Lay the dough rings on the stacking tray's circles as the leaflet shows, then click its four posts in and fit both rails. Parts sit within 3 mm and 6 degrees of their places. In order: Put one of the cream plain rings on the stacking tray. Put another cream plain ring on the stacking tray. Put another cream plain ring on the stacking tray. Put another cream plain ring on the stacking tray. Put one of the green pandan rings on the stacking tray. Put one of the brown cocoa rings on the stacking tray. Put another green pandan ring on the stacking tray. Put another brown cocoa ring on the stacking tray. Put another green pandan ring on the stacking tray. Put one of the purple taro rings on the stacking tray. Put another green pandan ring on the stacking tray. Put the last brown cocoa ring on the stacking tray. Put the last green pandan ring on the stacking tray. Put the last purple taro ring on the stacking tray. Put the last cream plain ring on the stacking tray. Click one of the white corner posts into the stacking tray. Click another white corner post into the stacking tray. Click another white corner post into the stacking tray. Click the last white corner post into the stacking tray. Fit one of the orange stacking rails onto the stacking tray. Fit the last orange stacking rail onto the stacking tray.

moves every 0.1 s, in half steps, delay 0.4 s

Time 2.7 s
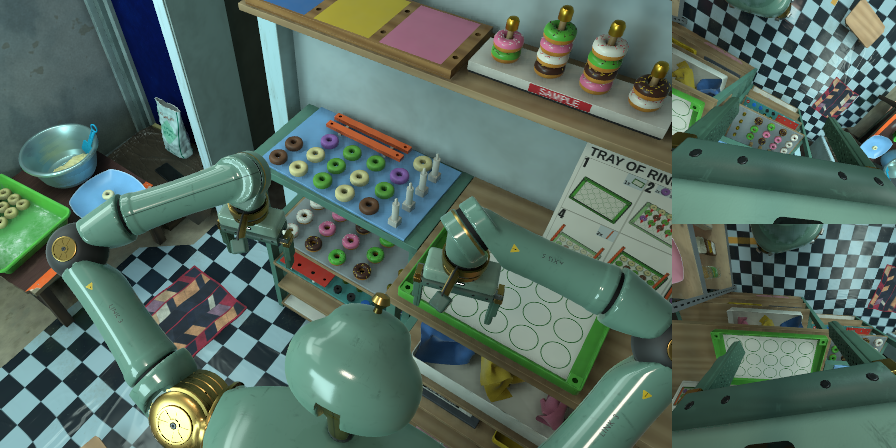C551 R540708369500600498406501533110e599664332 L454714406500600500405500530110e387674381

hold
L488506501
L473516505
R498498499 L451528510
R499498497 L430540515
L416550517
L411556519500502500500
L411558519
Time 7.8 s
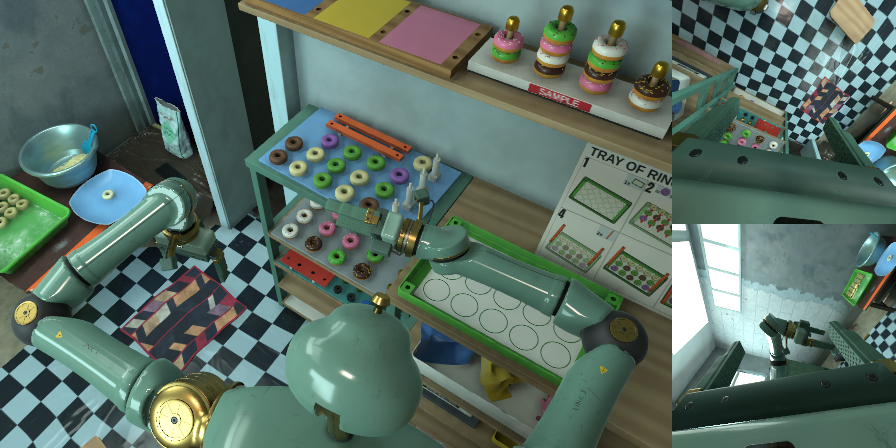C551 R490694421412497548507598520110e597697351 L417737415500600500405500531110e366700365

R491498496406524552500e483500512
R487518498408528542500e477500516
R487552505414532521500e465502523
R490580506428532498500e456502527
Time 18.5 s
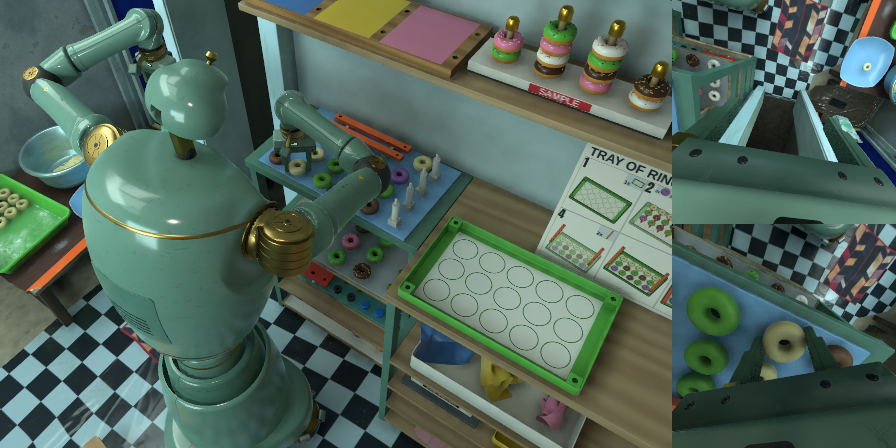C551 R461772523501600499400501497051e509725471 L370737564500600500416500555110e308700529

R511484492
hold
hold
R515492487
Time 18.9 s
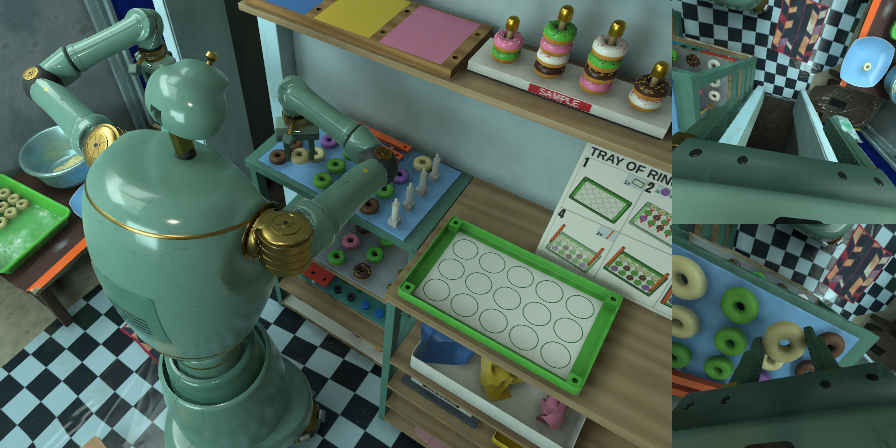C551 R465760521501600499400501497051e513717470 L370737564500600500416500555110e308700529

R534482476
R557472461
R573466451
R582464446e558480435
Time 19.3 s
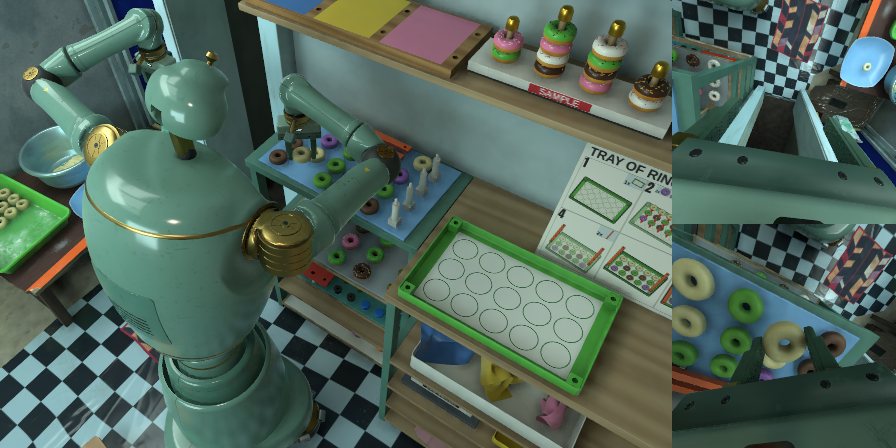C551 R466759520501600499400501497051e515716469 L370737564501600500416501555110e308700529

R584466445e554484430
R585470443e552484425
R585474443498498499500e545484424
R584480441e541490420
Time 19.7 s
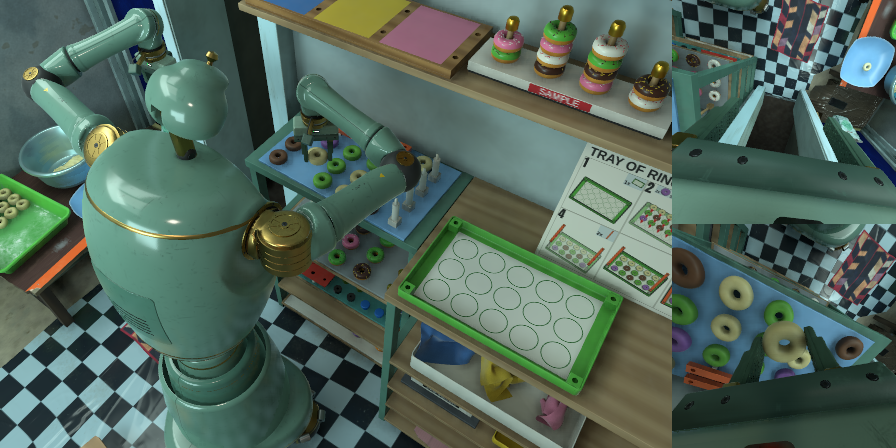C551 R481753510500600500400500497051e527712457 L370737564501600500416501555110e308700529

R587486440e536496415
R589490441e530500415
R590494442e524502414
R591496440e519504416
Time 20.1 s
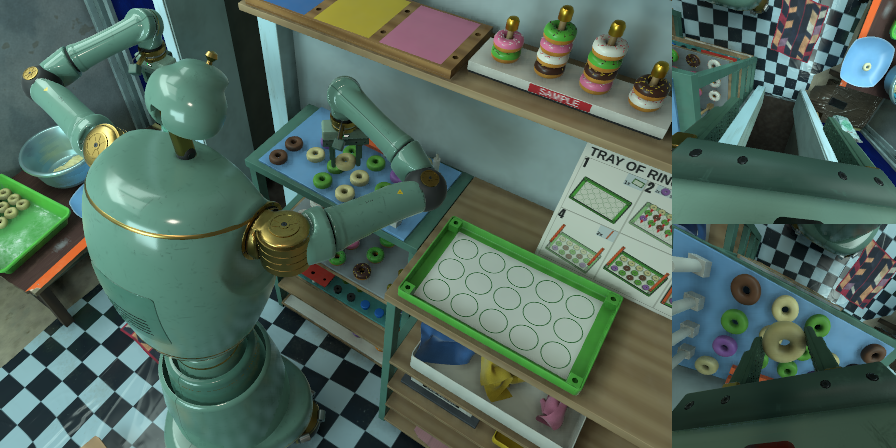C551 R499747498500600499400500496051e537709440 L370737564501600500416501555110e308700529

R590500439e513506418
R589502441498498499500e508508419
R589502441e503508426
R589504441
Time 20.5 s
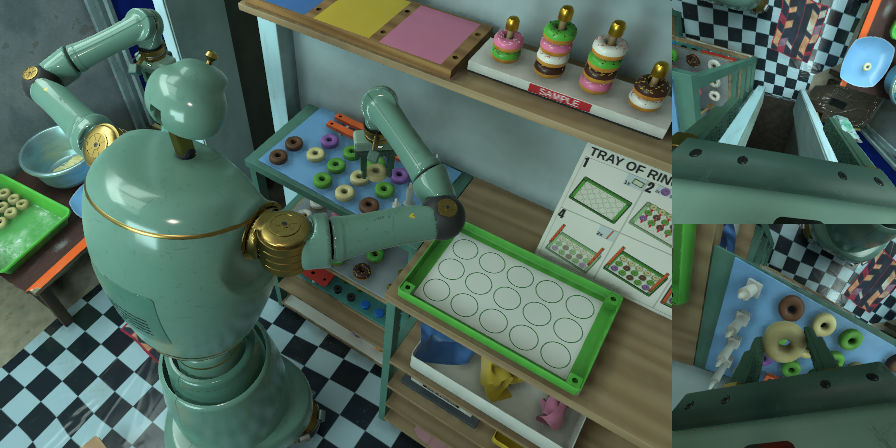C551 R519746485500600499400500496051e543710421 L370737564501600500416501555110e308700529

R590504442
R591504440
R588506438
R585516439
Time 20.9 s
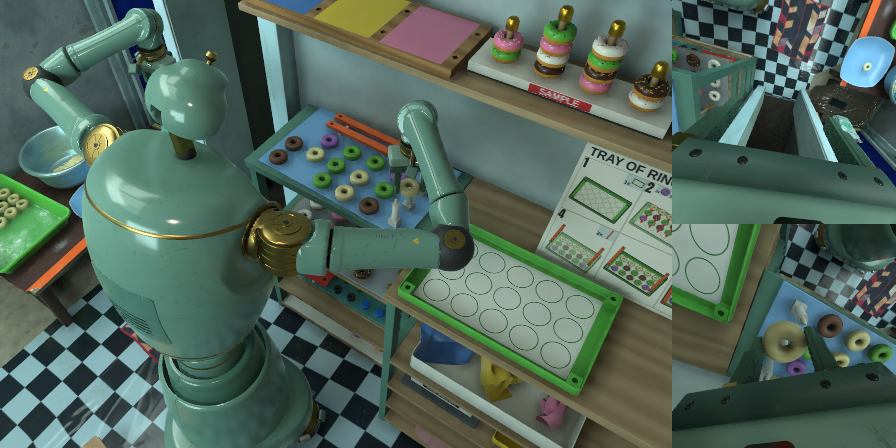C551 R538747472500600499400500495051e544712404 L370737564501600500416501555110e308700529

R582532444501498498500
R566552456
R544570468
R520584481
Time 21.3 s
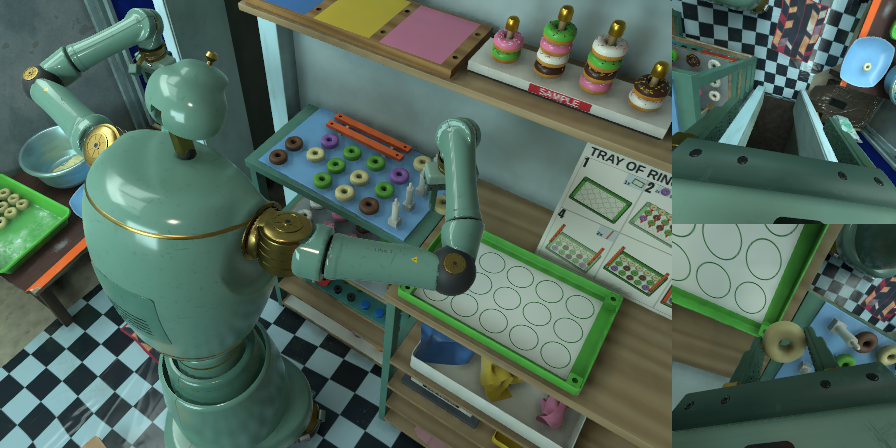C551 R558749459500600499400500495051e542712392 L370737564501600500416501555110e308700529

R503590493
R498570499
R497542501
R497518501
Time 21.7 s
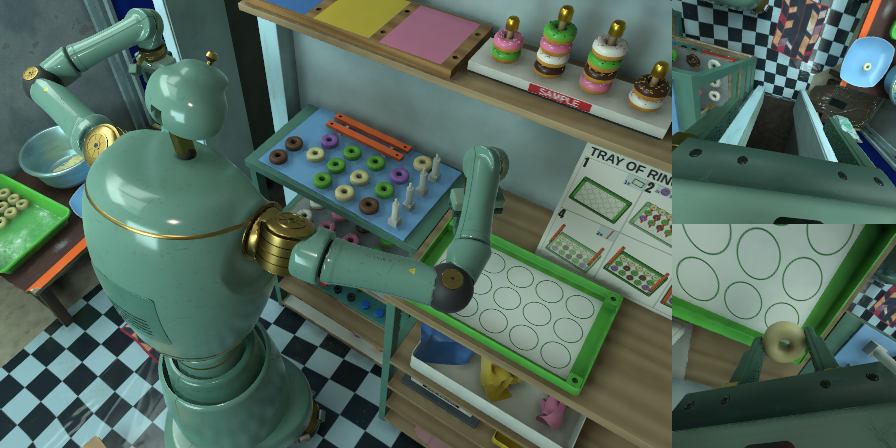C551 R568763452500600499400500494051e540715386 L370737564500600500416501555110e308700529

hold
R498500499
hold
hold
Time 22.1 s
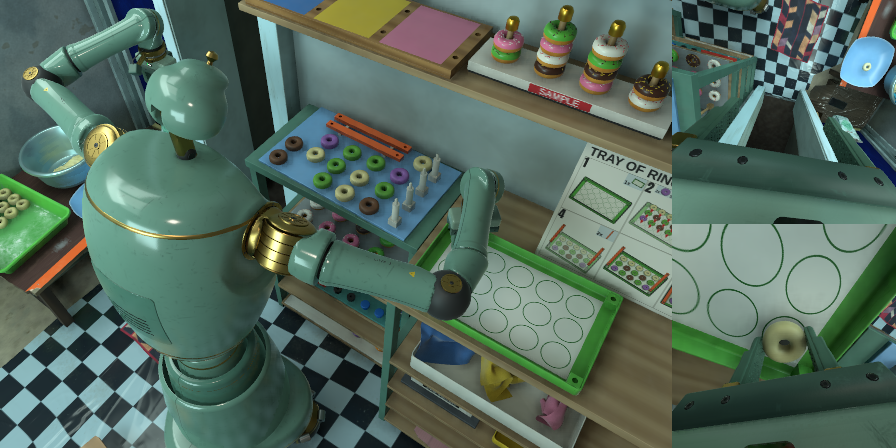C551 R568774452501600499400501494051e540718385 L370737564500600500416500555110e308700529

hold
R501506503
R501512507500500500514
R500508504500500500513
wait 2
R498496499
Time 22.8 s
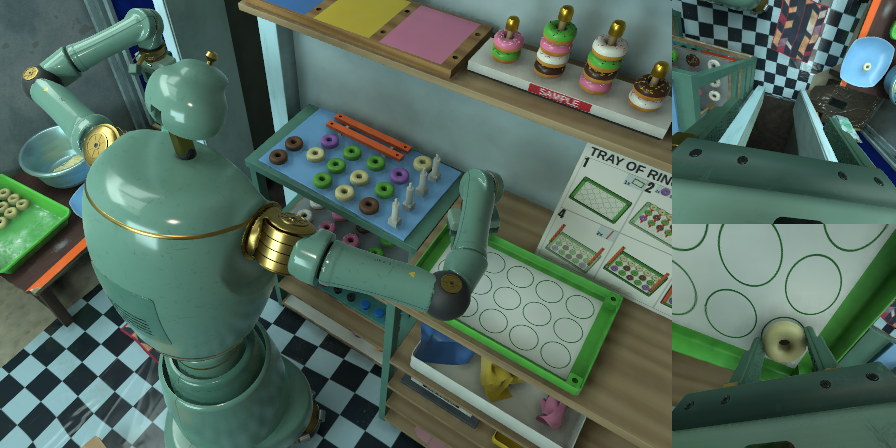C551 R568775452501600499400501494051e540719386 L370737564500600500416500555110e308700529

R499480502
R500458504
R497432507
R489412514500500500504
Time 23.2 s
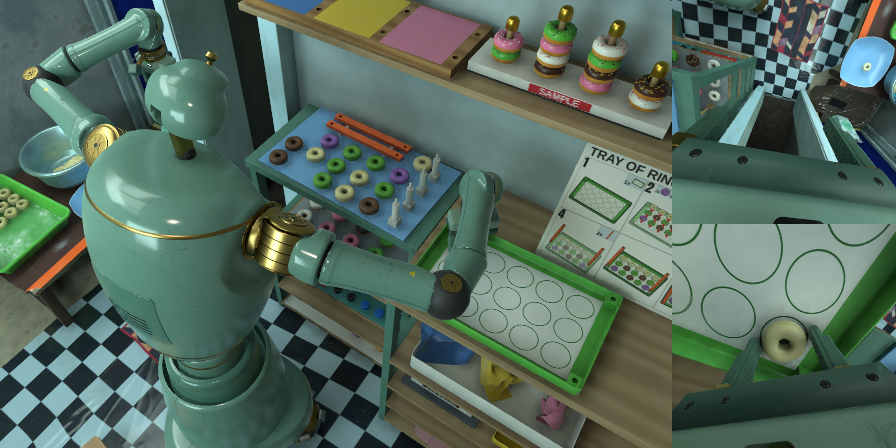C551 R568776452501600499400501494064e540719386 L370737564500600500416500555110e308700529

R467414531
R449430546
R435450557
R427466563498502499500
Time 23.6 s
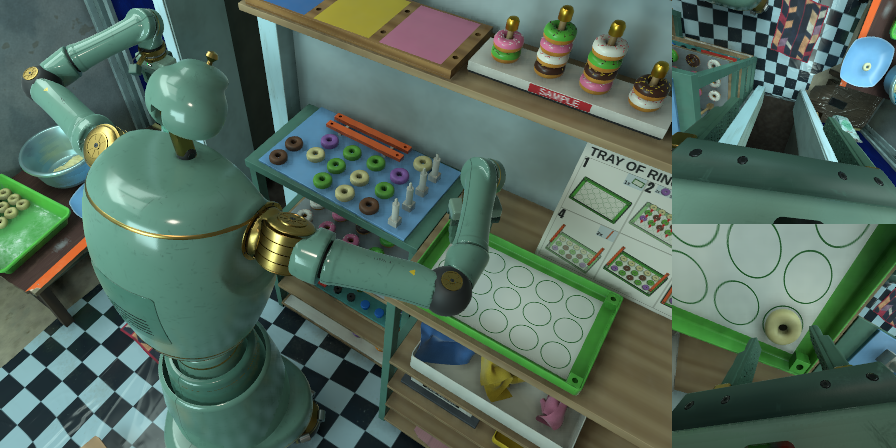C551 R567762454501600499400501494069e541716388 L370737564500600500416500555110e308700529

R426482566
R424492570
R421496571
R420496568
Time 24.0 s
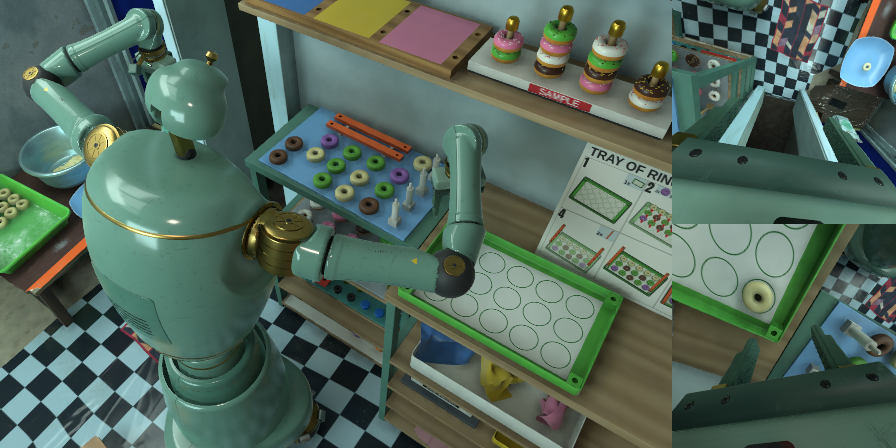C551 R554750466502600499400501495068e543714398 L370737564500600500416500555110e308700529

R420496570
R420496568e489500582
R419496567501502503500e485500582
R419498567e480496579
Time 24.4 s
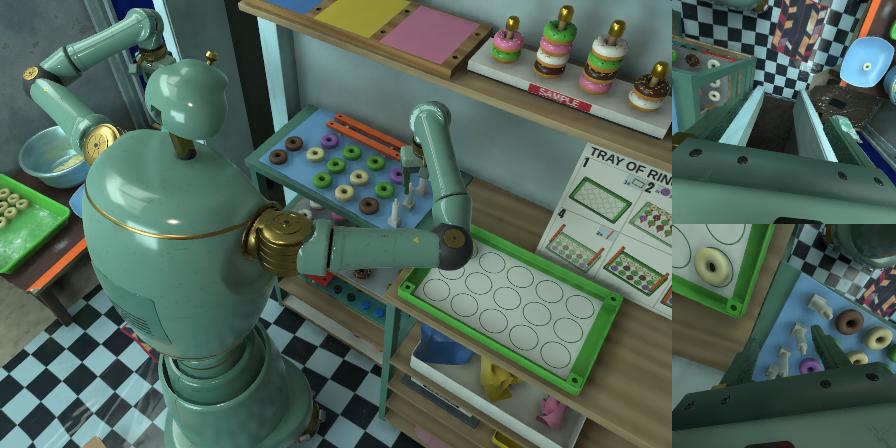C551 R537749482502600498400502495068e544712414 L370737564500600500416500555110e308700529

R419500565e474496581
R419502565e469500583
R421510566e463504582
R420516568e455508578
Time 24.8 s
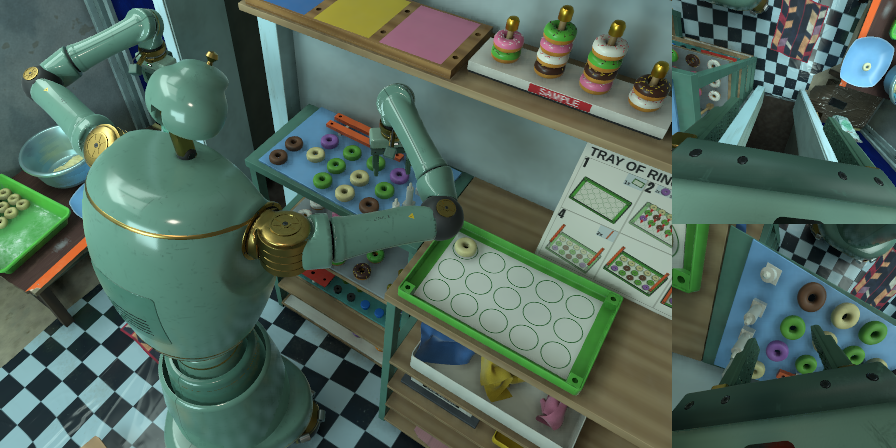C551 R519749497501600498400501496068e540711432 L370737564500600500416500555110e308700529

R423520567e450512576
R424522565503502499500e446516571
R427526564e443518568
R425530564502500501500e438520563
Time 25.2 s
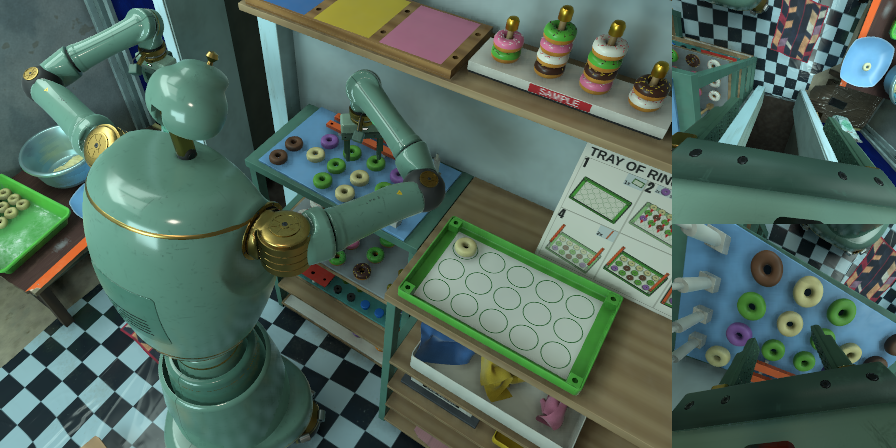C551 R502751511501600498400501496068e532712450 L370737564500600500416500555110e308700529

R425534564e430524562
R427534560e427524556
R444530546e441522540
R467522531
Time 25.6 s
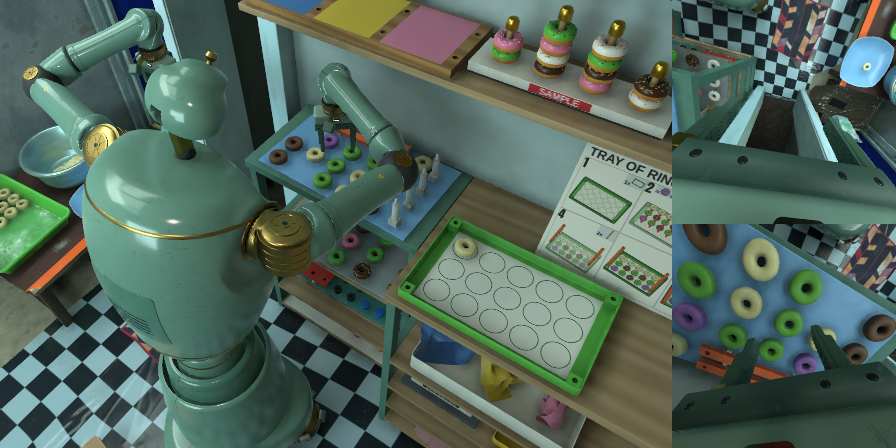C551 R487755524501600498400501497068e522714462 L370737564500600500416500555110e308700529

R486512515
hold
hold
hold
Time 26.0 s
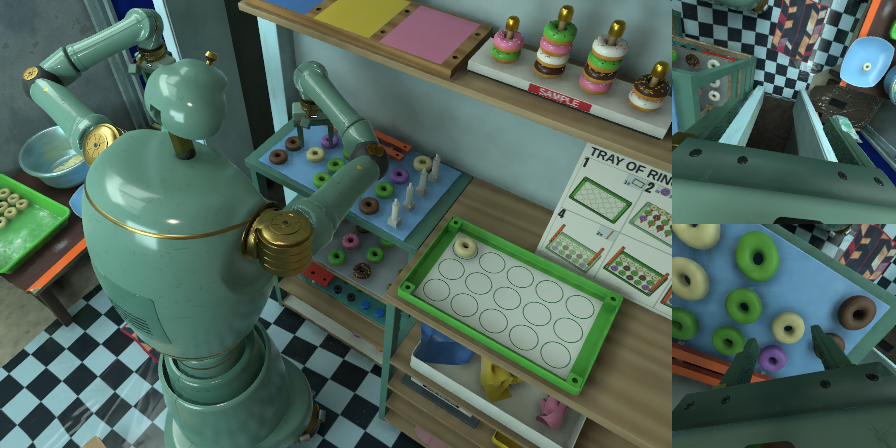C551 R473763536501600498400501497068e506719475 L370737564500600500416500555110e308700529

hold
R503514499500502500500
R504528500
R504542500
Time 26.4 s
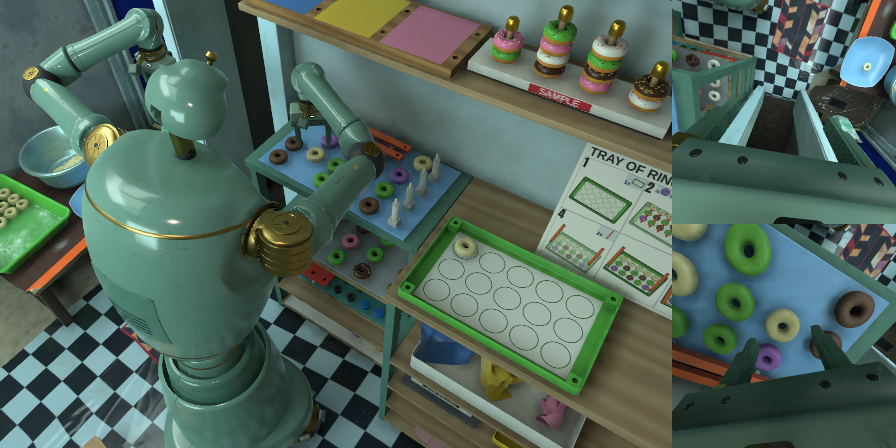C551 R473763537501600499400501497068e505719475 L370737564500600500416500555110e308700529

R501548498
R501538498
R501524498
R501510498
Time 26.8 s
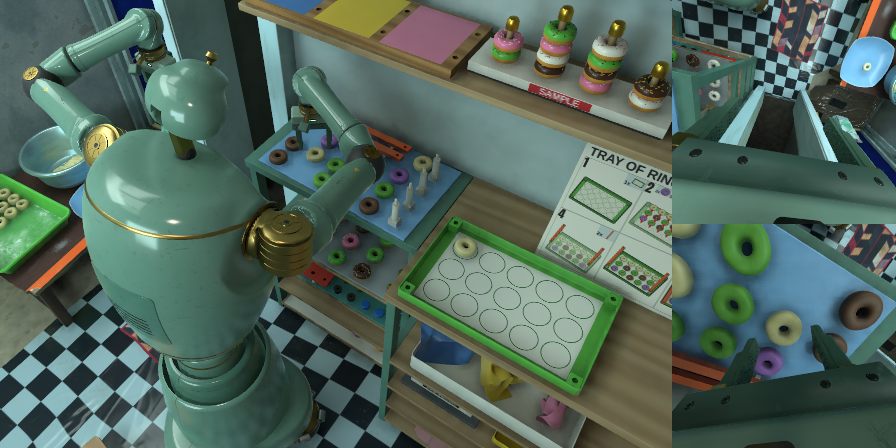C551 R473769537501600498400501497068e505723474 L370737564500600500416500555110e308700529

hold
hold
R498500499500500500480
hold
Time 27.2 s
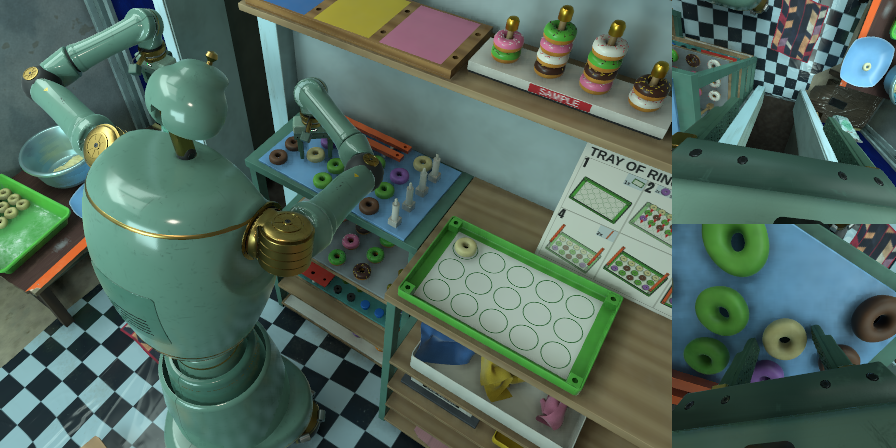C551 R473775537501600498400501497068e505727474 L370737564500600500416500555110e308700529

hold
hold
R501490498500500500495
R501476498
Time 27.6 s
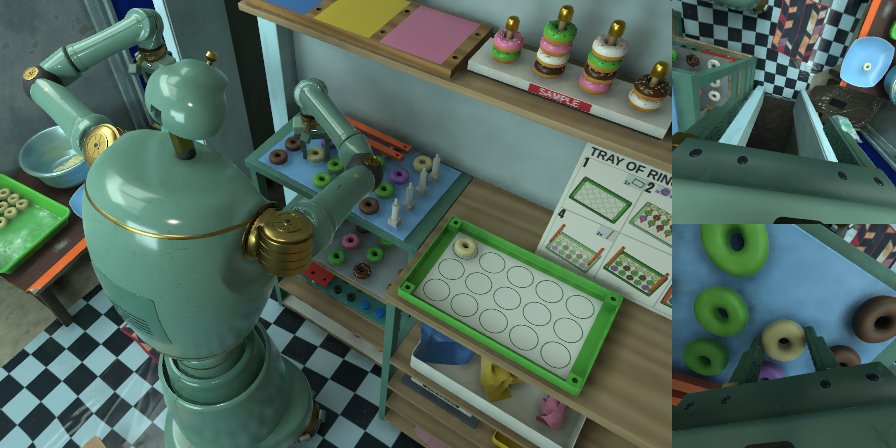C551 R473775537501600498400501497053e505727474 L370737564500600500416500555110e308700529

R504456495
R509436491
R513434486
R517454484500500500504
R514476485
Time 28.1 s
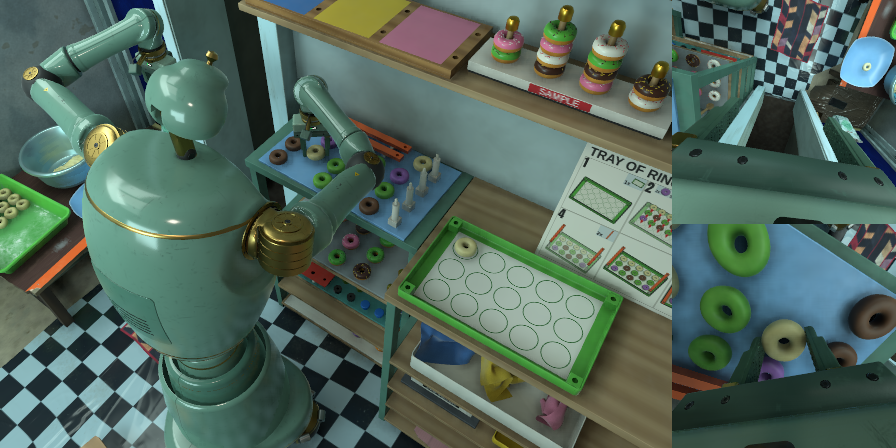C551 R474770536501600499400501497053e506724474 L370737564500600500416500555110e308700529

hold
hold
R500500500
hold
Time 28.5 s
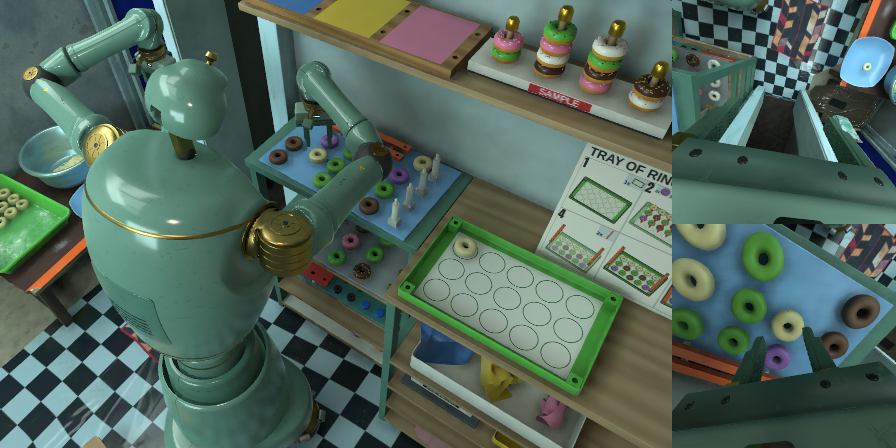C551 R477760534501600499400501498048e510717472 L370737564500600500416500555110e308700529

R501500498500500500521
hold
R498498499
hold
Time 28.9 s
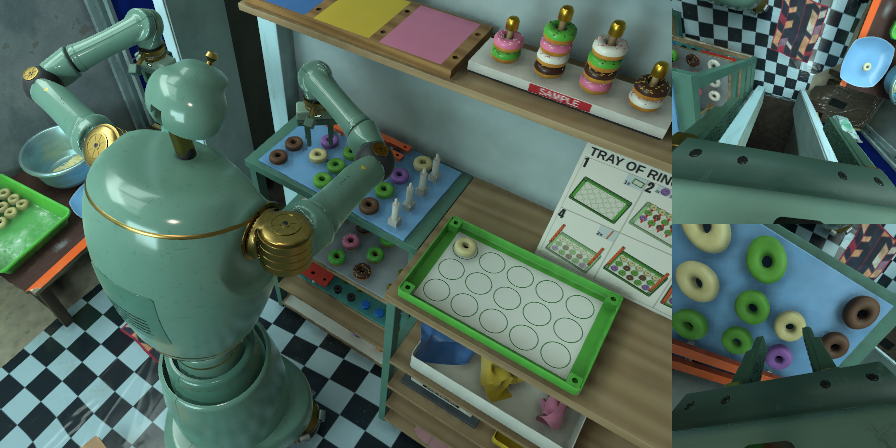C551 R477760534501600499400501498048e511717472 L370737564500600500416500555110e308700529

R497498501500494500500
R496500505500486500500e491508505
R494500508500482500500
R491502509500480500500
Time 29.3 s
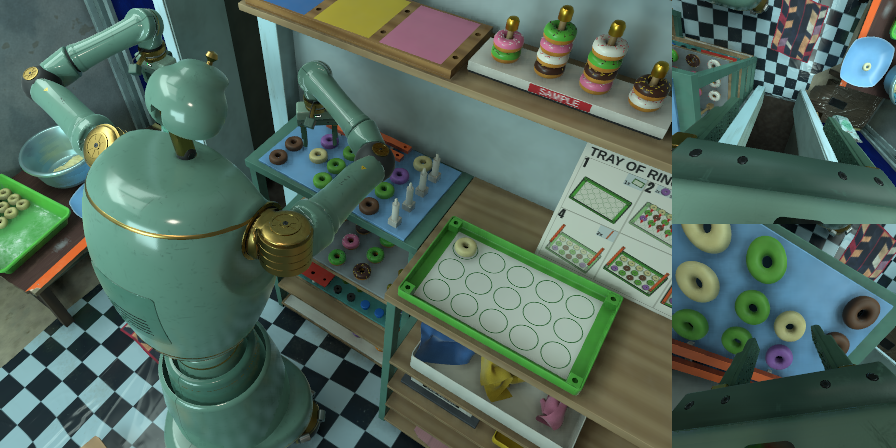C551 R477760533501600499400501498069e510716472 L370737564500600500416500555110e308700529

R492514507500482500500
R496532503500490500500
R498544499500496500500
R500550500e492542494
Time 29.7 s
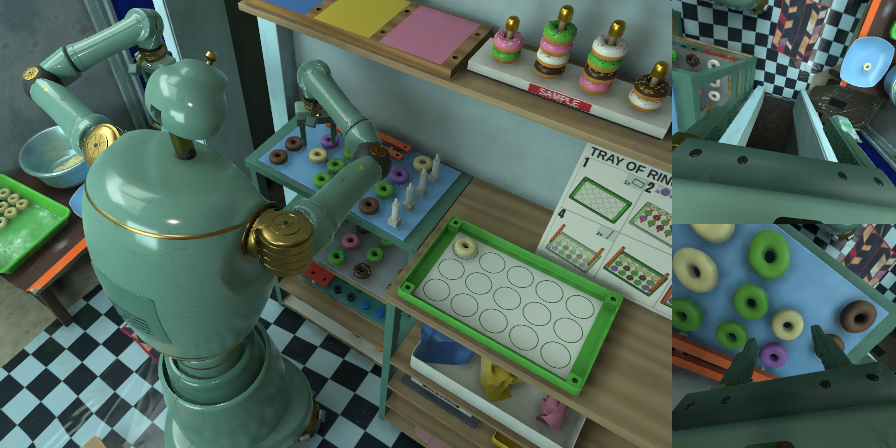C551 R476760535501600499401501485069e508718473 L370737564500600500416500555110e308700529

R500546500
R500538500
R500524500
hold
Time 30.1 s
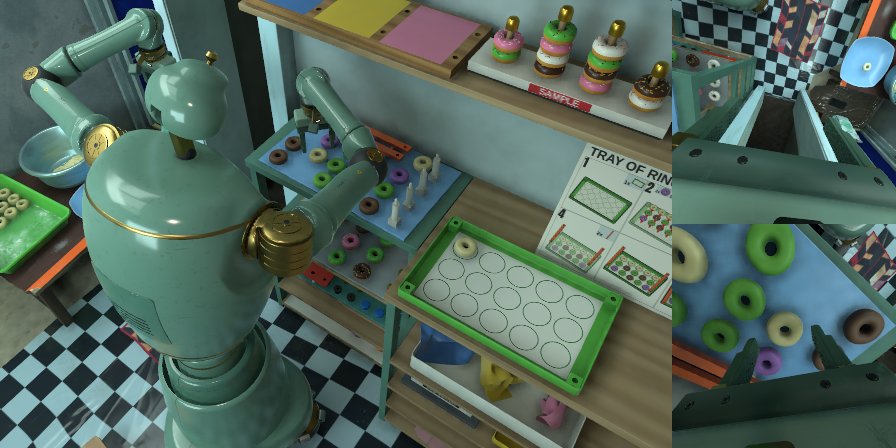C551 R475769536501600498402501480069e506725473 L370737564500600500416500555110e308700529

hold
hold
R501500498500500500479
hold
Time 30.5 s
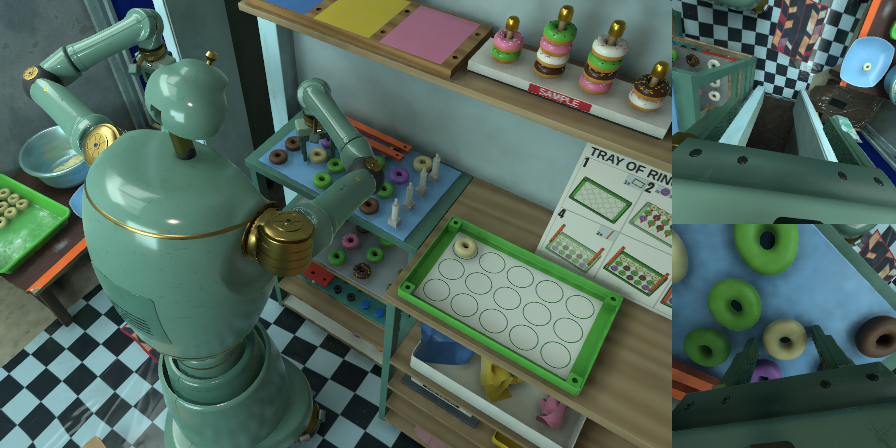C551 R475775536501600498402501480069e505729472 L370737564500600500416500555110e308700529

hold
hold
R498490499
R500478500
R504458497
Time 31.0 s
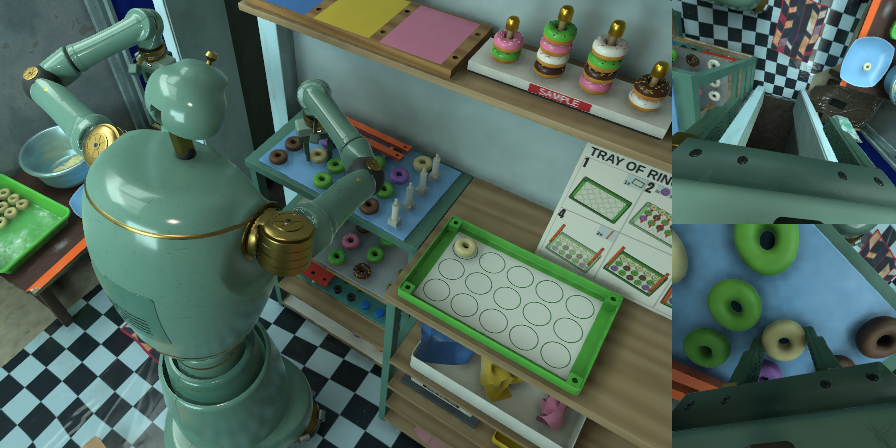C551 R476775536501600498402501480053e505729472 L370737564500600500416500555110e308700529

R507438490
R514436485
R519456483500500500500
R515478487
